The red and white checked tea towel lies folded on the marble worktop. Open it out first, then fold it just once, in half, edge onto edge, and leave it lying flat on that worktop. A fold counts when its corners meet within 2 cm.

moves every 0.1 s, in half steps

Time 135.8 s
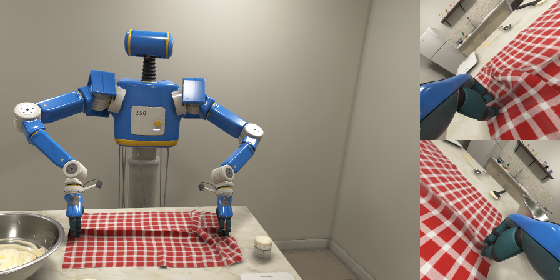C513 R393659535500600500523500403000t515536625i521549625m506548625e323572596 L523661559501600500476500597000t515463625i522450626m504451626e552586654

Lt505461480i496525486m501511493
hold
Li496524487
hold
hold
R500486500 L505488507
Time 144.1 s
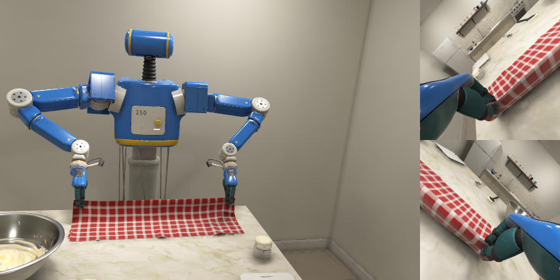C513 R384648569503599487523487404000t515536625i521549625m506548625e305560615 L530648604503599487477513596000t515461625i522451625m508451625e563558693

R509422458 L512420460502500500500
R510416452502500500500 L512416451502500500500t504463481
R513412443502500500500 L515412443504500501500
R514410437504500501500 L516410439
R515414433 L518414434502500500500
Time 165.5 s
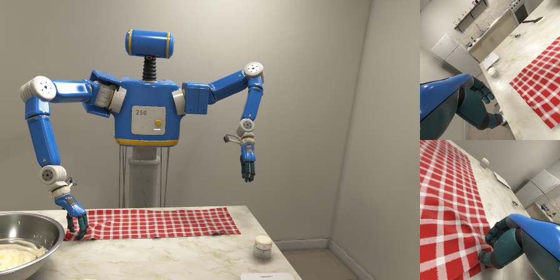C513 R391661538500600500585500447029t516526624i521570625m504570625e340543582 L546621611501600495477505597035t515478624i521428625m504428625e553517696

R494502499t499488500i500510500m500510500
R495502497t500487500i500511500m500511500
R495502497t500488500i500510500m500509500
Rt500491500i500507500m500507500
R496502499i500506500
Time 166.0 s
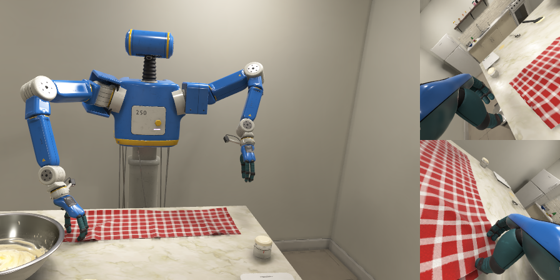C513 R391661538500600500585500447054t515512624i521581625m504582625e341543582 L546621611501600495477505597035t515478624i521428625m504428625e553517696

R495502497t500494501m500504501
hold
R498500498
Rt499499500
Rt499507500i500496500m500499500
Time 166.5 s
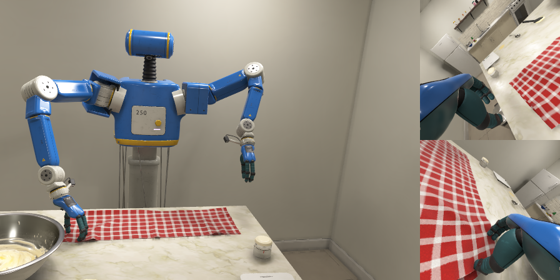C513 R390661537500600500585500447059t516510625i521584625m504584625e342543581 L546621611501600495477505597035t515478624i521428625m504428625e553517696

R496500501t500515499i499490500m500496500
Rt501521497i499486499m500493499
Rt501516497m500493499
Rt500508498i500493499m500494499
Rt499500500m500495500
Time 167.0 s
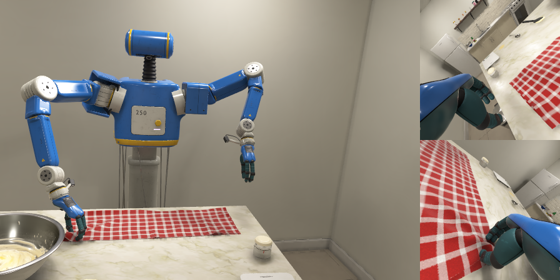C513 R390661537500600500585500447028t516530622i521570624m504575624e342543581 L546621611501600495477505597035t515478624i521428625m504428625e553517696

Rt499497502i500499501
hold
Rt500497501
Rt500499500i500499500m500498500
Rt500499500
hold
Rt500499501i501500500
Rt500498501m500500501
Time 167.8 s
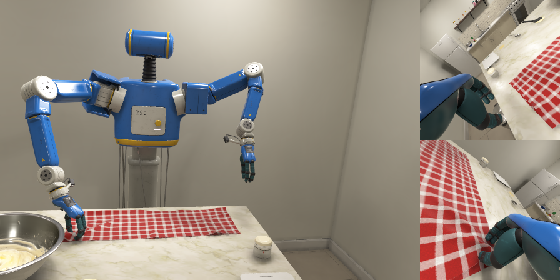C513 R390661537500600500585500447029t515527624i521570625m504571624e342543581 L546621611501600495477505597035t515478624i521428625m504428625e553517696

Rt500497501i500502501m500502501
Rt500490501i500508501m500507501
Rt500484500i500514500m500512500
Rt500484500i500514500m500512500
Rt500486499i500512499m500510499
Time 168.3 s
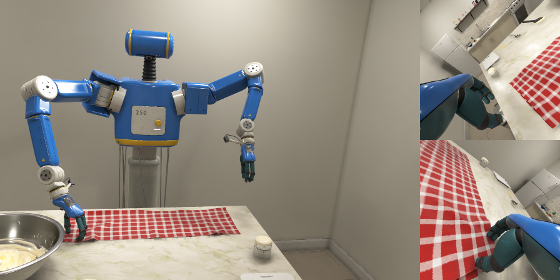C513 R390661537500600500585500447055t515513624i521582626m504583625e342542581 L546621611501600495477505597035t515478624i521428625m504428625e553517696

Rt500490499i500508499m500507500
Rt500492499i500506499
Ri500504500
Rt500497500m499502500e498506500
Rt500502501i500499501
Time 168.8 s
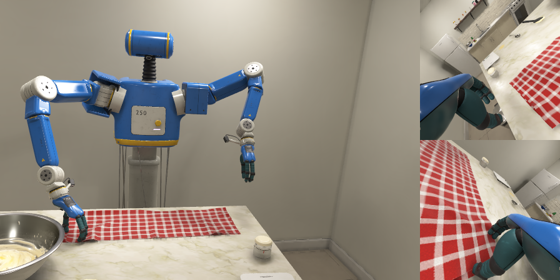C513 R390661537500600500585500447070t515504624i521589625m504588625e341543582 L546621611501600495477505597035t515478624i521428625m504428625e553517696

Rt500511501i500492500m500497500
R498496500t501521500i500486500m500493500
R498494500t502529496i500481498m500490499
R500490502t501520497m500491500
R500484502t500510498i500491499m500491500
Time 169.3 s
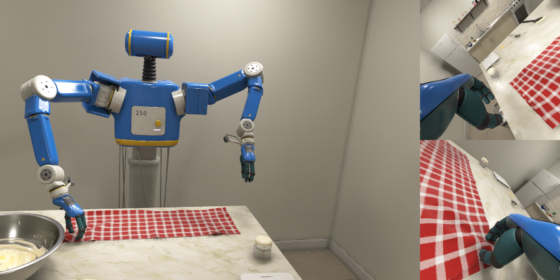C513 R390660537500600500585500447027t517532622i521569624m504578624e341542582 L546621611501600495477505597035t515478624i521428625m504428625e553517696

R498474502t499481502i500512501m500503501
R497468507t499476503i500517502m500509501
R493462509i500515501
R487462518
R478462526
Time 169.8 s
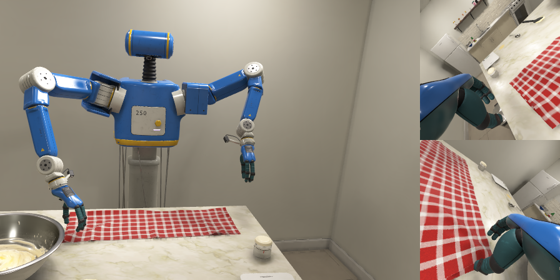C513 R388651539500600500585500447061t515509625i521585625m504585626e339535584 L546621611501600495477505597035t515478624i521428625m504428625e553517696

R472468537
R466472542
R463480547
R463486545
R472490537
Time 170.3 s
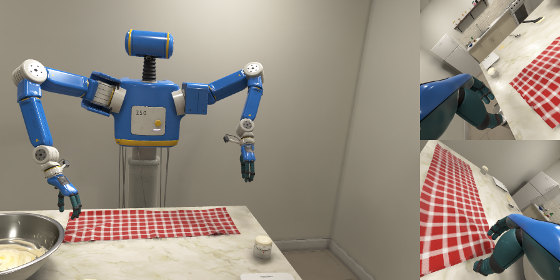C513 R380646550500600500585500447062t515508625i521585625m504585626e328530593 L546621611501600495477505597035t515478624i521428625m504428625e553517696

R482494525
R490496514
hold
hold
hold
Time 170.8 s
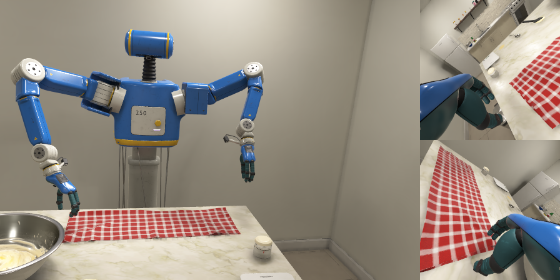C513 R378646552500600500585500447062t515508625i521585625m504585626e325529596 L546621611501600495477505597035t515478624i521428625m504428625e553517696

hold
R488484504e497490507
R479470506500502500500e485482521
R477466506e475482530
R477468506500504500500e475488530
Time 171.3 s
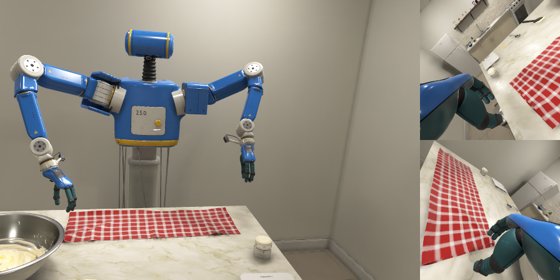C513 R374641552500600500584500446062t515508625i521585625m504585626e322526600 L546621611501600495477505597035t515478624i521428625m504428625e553517696

R478466504e473492533
R477466506500504500500e473492535
R475462506e470492541
R471460507502504500500e471492543
R468458505500504500500e467496548
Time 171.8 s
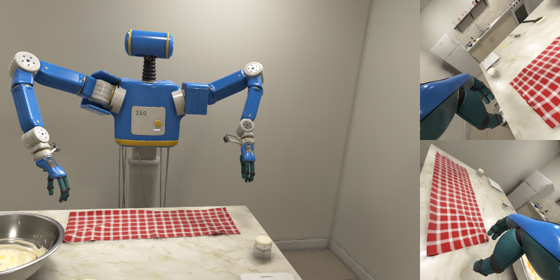C513 R368631553500600500583500444062t515508625i521585625m504585626e314524610 L546621611501600495477505597035t515478624i521428625m504428625e553517696

R466452505500504500500e464500554
R465452508500504500500e465506558
R469458507500504500500e470508553
R479468506500504502500e480510538
R490482502
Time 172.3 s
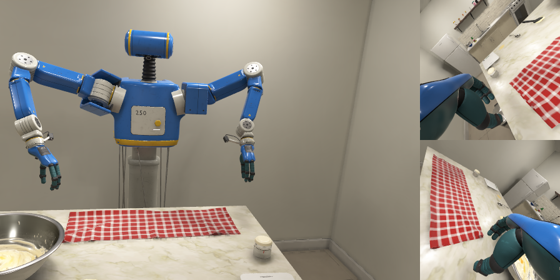C513 R361622554500600499580500441062t515508625i521585625m504585626e306525624 L546621611501600495477505597035t515478624i521428625m504428625e553517696

hold
hold
R500498502
hold
hold
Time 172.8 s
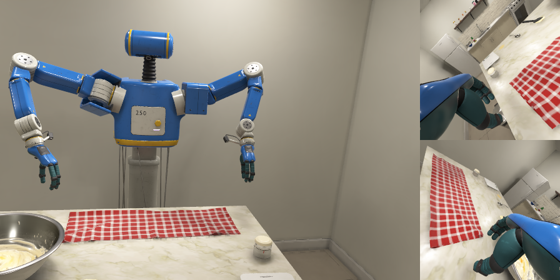C513 R361622554500600500580500441062t515508625i521585625m504585626e306526624 L546621611501600495477505597035t515478624i521428625m504428625e553517696

hold
hold
hold
hold
hold
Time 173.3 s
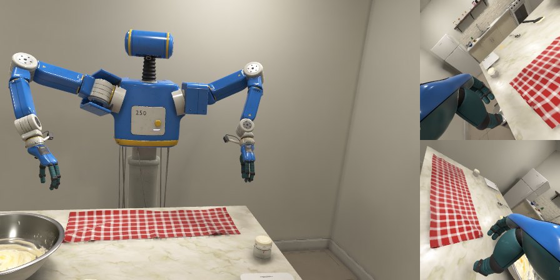C513 R361622554500600500580500441062t515508625i521585625m504585626e306526624 L546621611501600495477505597035t515478624i521428625m504428625e553517696

hold
hold
hold
hold
hold
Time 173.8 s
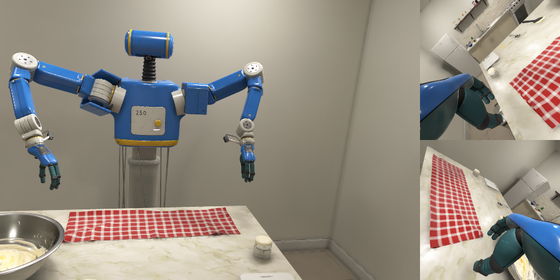C513 R361622554500600500581500441062t515508625i521585625m504585626e306526624 L546621611501600495477505597035t515478624i521428625m504428625e553517696

done
